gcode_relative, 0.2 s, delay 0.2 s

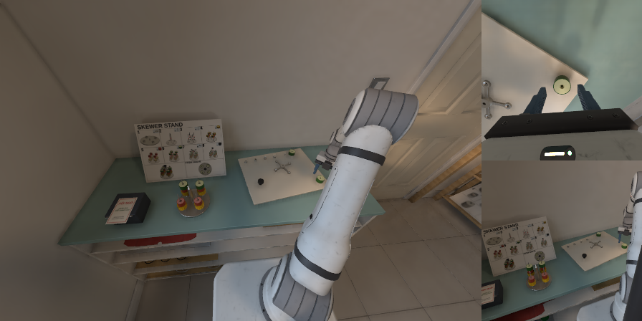R 507 -317 58, 0 0 -100, -70 -72 0, 62. Base. Camera 6 143 671, 72 -6 -69, -9 -100 0

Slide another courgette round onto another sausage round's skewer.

G91 G1 X-0.1 Y-1.0 Z-9.9 A0.0 B0.0 C0.0 S52.7
